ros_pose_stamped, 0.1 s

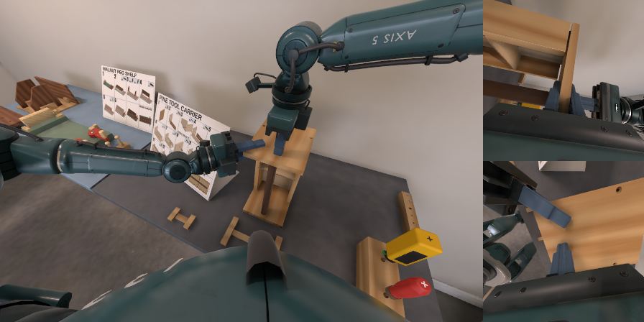R 424 -52 315, 0 0 -100, 94 -34 0, 0. L 451 -5 295, 42 -91 1, 0 1 100, 15. Base. Head 6 46. Camera 109 8 591, 69 7 -72, 10 -100 0
right_pose: {position: {x: 0.4243, y: -0.0516, z: 0.3153}, orientation: {x: -0.819, y: -0.574, z: 0.001, w: 0.000}}
right_gripper: {position: 0.0000}
left_pose: {position: {x: 0.4512, y: -0.0052, z: 0.2954}, orientation: {x: 0.688, y: 0.152, z: 0.150, w: 0.694}}
left_gripper: {position: 0.0148}
base: {forward: 0.0000, left: 0.0000, turn_left: 0.000}
head: {pan: 0.099, tilt: 0.798}

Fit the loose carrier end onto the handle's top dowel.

right_pose: {position: {x: 0.4243, y: -0.0516, z: 0.3103}, orientation: {x: -0.819, y: -0.574, z: 0.001, w: 0.000}}
right_gripper: {position: 0.0002}
left_pose: {position: {x: 0.4512, y: -0.0052, z: 0.2924}, orientation: {x: 0.689, y: 0.150, z: 0.151, w: 0.693}}
left_gripper: {position: 0.0000}
head: {pan: 0.098, tilt: 0.798}
